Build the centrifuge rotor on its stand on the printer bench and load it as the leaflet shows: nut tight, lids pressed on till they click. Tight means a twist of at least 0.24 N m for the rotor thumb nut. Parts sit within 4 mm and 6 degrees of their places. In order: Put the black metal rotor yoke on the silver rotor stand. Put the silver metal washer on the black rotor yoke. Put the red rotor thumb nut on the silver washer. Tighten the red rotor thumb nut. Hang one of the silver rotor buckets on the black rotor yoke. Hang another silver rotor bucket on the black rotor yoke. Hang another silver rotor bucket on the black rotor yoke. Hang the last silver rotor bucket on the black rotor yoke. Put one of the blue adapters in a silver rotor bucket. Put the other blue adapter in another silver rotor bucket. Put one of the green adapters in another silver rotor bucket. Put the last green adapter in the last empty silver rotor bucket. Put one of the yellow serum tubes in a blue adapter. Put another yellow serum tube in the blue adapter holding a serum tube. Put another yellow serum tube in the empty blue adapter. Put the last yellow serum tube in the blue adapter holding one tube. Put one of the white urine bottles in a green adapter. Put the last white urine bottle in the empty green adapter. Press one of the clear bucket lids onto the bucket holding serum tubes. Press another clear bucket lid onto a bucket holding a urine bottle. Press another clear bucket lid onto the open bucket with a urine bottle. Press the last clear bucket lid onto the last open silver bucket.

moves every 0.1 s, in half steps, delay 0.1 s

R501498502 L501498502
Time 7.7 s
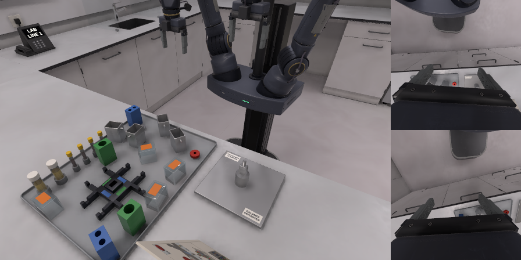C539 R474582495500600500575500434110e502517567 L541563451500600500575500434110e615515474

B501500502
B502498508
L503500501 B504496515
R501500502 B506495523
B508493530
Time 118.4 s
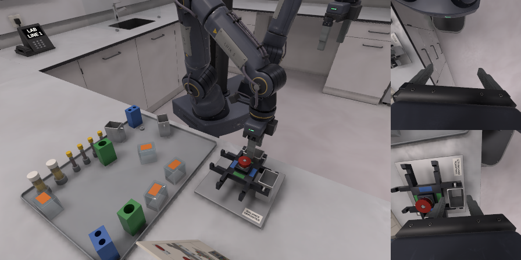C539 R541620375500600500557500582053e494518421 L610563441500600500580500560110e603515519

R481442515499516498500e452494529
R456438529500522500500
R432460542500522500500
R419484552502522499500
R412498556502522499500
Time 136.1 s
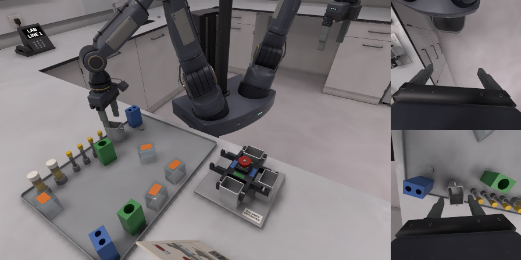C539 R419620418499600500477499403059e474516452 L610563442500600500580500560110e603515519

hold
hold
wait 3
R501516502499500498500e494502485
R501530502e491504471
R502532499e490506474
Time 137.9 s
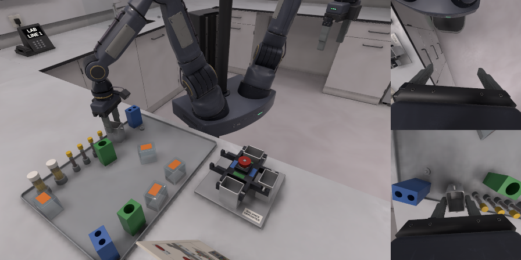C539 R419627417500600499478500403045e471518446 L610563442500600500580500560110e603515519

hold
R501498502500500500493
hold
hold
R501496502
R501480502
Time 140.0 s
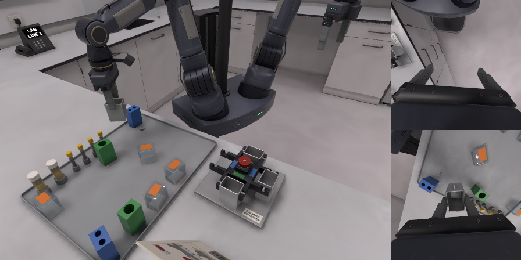C539 R430598412501600502504502400042e477517467 L610563442500600500580500560110e603515519

R602492453503468496500
R598494455503470496500
R598496455502470495500e481504495
R599496452500470496500
R596496451500470496500
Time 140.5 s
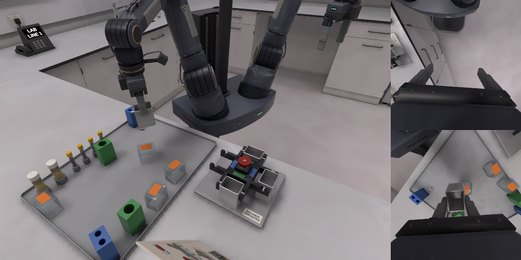C539 R460596397503600505536503407042e474518468 L610563442500600500580500560110e603515519

R597496453502470495500
R597496453502470495500
R596498451500470496500
R596502451500470496500
R598508450502470495500
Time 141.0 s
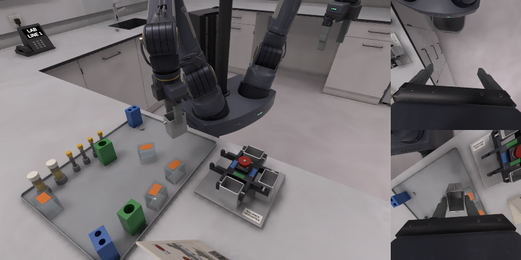C539 R486596383505600507561503421042e472517454 L610563442500600500580500560110e603515519

R596518454502470495500
R597526456499470494500
R584530462500472496500
R571530467500476496500
R549524477500482496500
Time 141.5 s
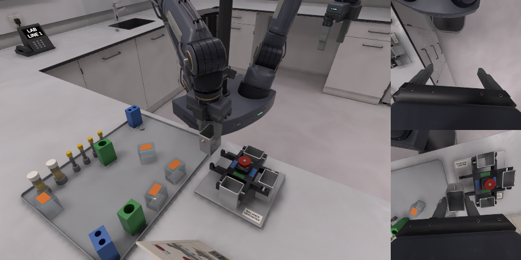C539 R510603372506599510580501440042e478517433 L610563441500600500580500560110e603515519

R529514486498490497500
R513506495499496498500
hold
hold
hold
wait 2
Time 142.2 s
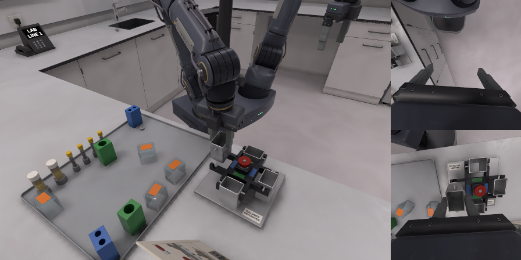C539 R514605369507599510583500444042e479518429 L610563441500600500580500560110e603515519

R497496504
hold
hold
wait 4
R500504504
R500512504500498500500
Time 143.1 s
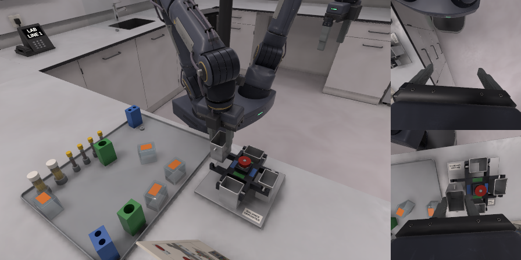C539 R514605369507599510583500444042e479518430 L610563441500600500580500560110e603515519

R500514504
R499510503
R496508497
R495508496498500501500
R497506499497500502500
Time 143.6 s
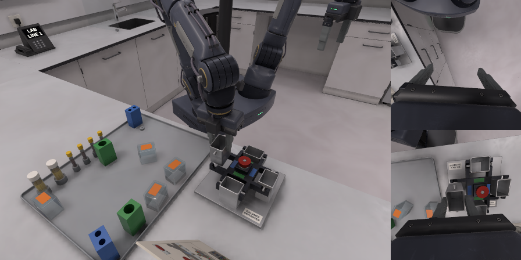C539 R514609369507599510583500445042e480518428 L610563441500600500580500560110e603515519

R499508503495500503500
R501512506490500506500
R502514508486500508500
R502518508488500507500
R501524506493500504500
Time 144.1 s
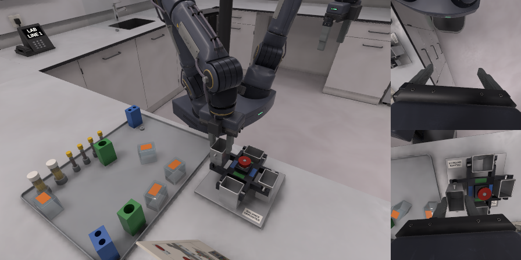C539 R514613370502600503583500444042e480518429 L610563442500600500580500560110e603515519

R502528503497500502500
R502532503497500502500
R500534504
R499530503
R499524503
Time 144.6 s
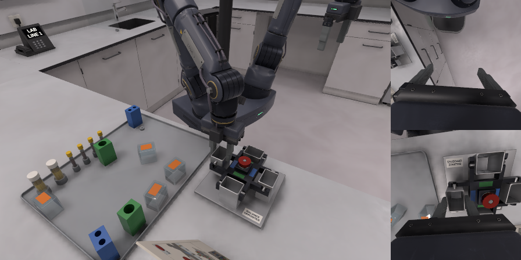C539 R514622371500600500583499444042e481518426 L610563441500600500580500560110e603515519

R499516503
R499506503
hold
hold
hold
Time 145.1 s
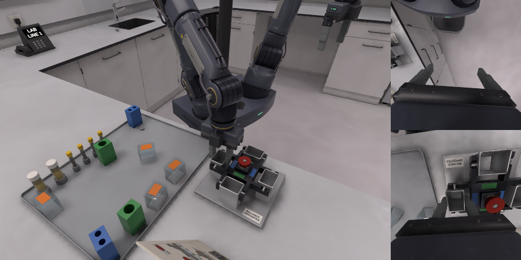C539 R514625371500600500583499444042e482519425 L610563441500600500580500560110e603515519

hold
hold
hold
R499498503500500500514
R499498503500500500511
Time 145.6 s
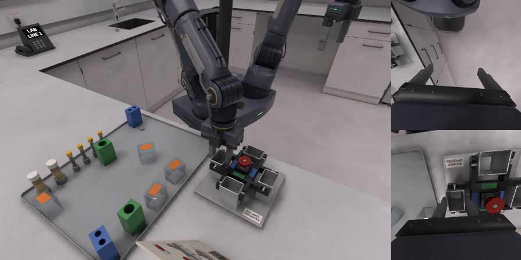C539 R514625371500600500583499444042e482519425 L610563441500600500580500560110e603515519

hold
hold
hold
hold
R501490502
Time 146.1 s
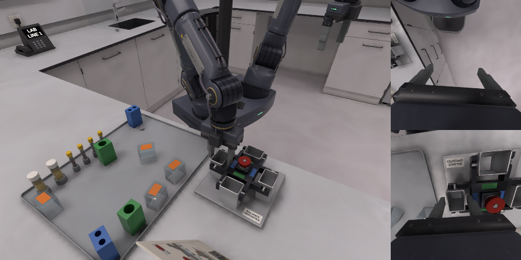C539 R514625371500600500583500444053e482519425 L610563441500600500580500560110e603515519

R501472502
R495448507
R484428516
R463432532500502500503
R440456549
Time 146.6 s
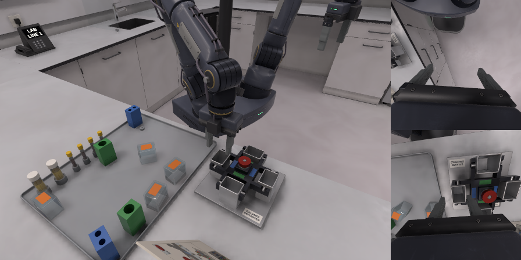C539 R511611374500600500583499444053e477517435 L610563442500600500580500560110e603515519

R423478563500502500500
R418496571500502500500
R416506572501502502496
R414508573501502502500
R414506573
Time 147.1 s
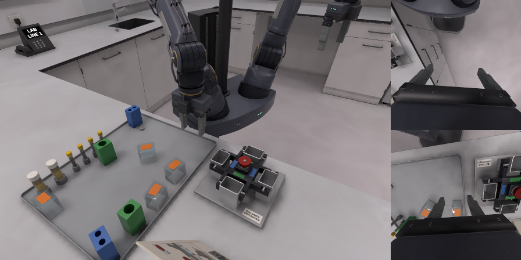C539 R491610390500600499582499443054e470518455 L610563442500600500580500560110e603515518

R418506571
R417508573501502502500
R419508572
R418508571501502502500e506528577
R417508569e507528570
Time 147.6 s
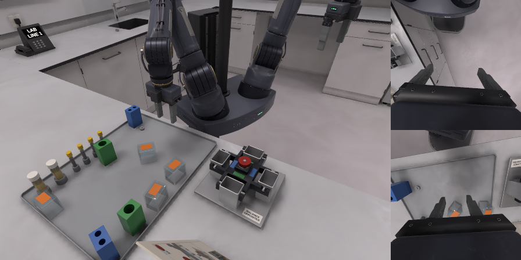C539 R469612410500600499581499442051e469523480 L610563442500600500580500560110e603515519

R415508570501502502500
R417506569
R416506572501502502500
R416506572e510526543
R419508568501502502500e503524535
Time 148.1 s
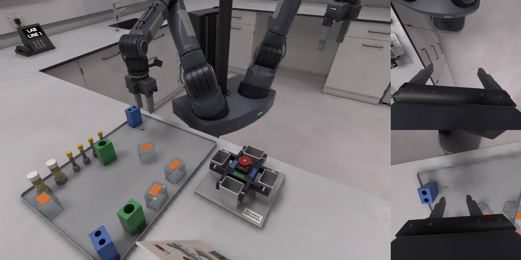C539 R445614431501600499580499440051e473532500 L610563442500600500580500560110e603515519

R429510558e499520523
R445510542e498514513
R463508528e496508505
R477506517e497504502
Re497500499
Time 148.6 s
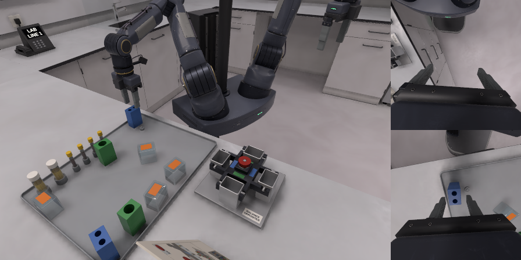C539 R432617441501600499580499440051e473536504 L610563442500600500580500560110e603515519

hold
hold
R500500500
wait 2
R501500497
hold
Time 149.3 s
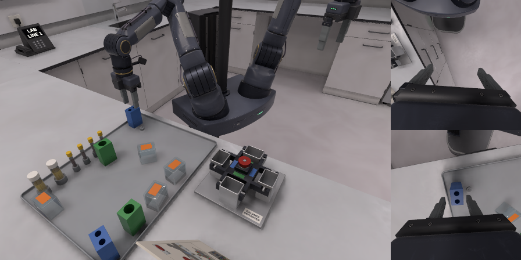C539 R432617441500600499580500440051e472536505 L610563442500600500580500560110e603515519

hold
hold
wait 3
R501514497500502500500
R500528496
R500530496
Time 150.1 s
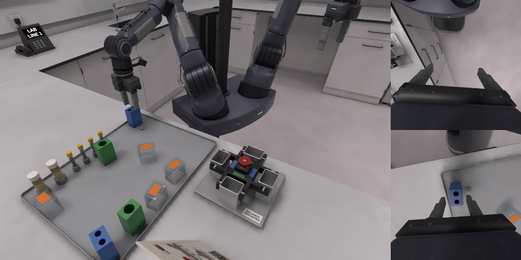C539 R432620441500600499579500439051e472536504 L610563442500600500580500560110e603515519

R501522497
R500512500
hold
hold
R501498502500500500493
hold
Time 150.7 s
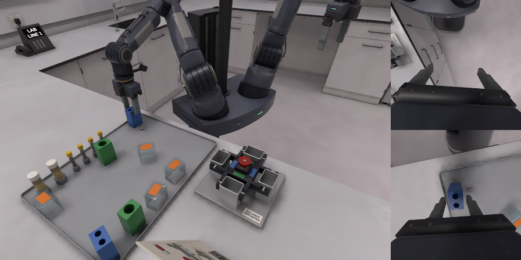C539 R432624440500600499579500439051e469536502 L610563442500600500580500560110e603515519

hold
R502500499
hold
hold
R500500500500500500493
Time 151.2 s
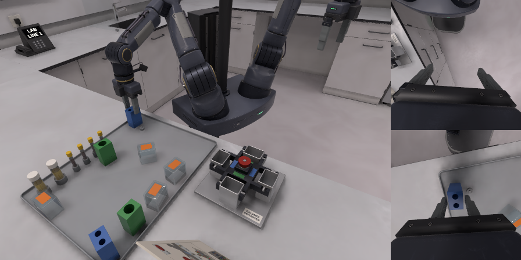C539 R432624440500600499579500439044e469536503 L610563442500600500580500560110e603515519

hold
R500498500500500500493
hold
R501496502
R501480502
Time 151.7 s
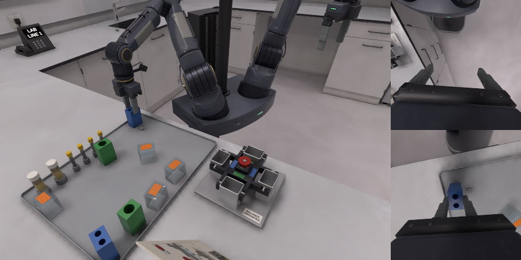C539 R432624440500600499579500439035e470536503 L610563442500600500580500560110e603515519

R500460500500500500493e513500507
R500436500e520498507
R503424498e523496505
R505432497
R507452496
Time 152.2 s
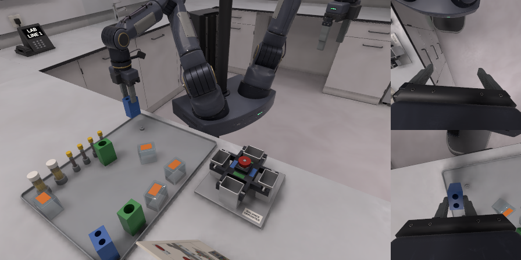C539 R432609440500600499579500439034e474535504 L610563442500600500580500560110e603515519

R503476498
hold
hold
R506484494
R517466486500498500500
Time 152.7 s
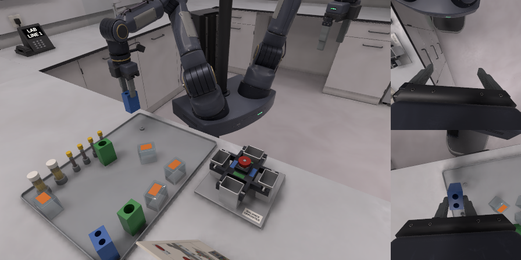C539 R433604439500600499579499439034e476534504 L610563442500600500580500560110e603515519

R536454473
R555450458
R572462444e506482478
R581478437500498500500e499480473
R583490436e496480468
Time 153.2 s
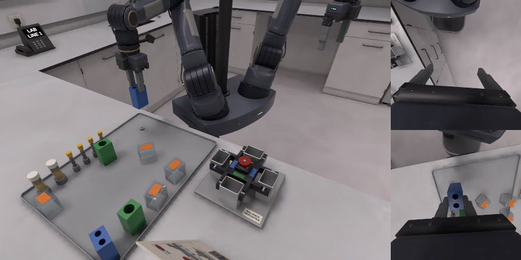C539 R446594429499600500580500440034e479531500 L610563442500600500580500560110e603515519

R585494435
R583494436
R583494436499498498500
R584494437
R585494435
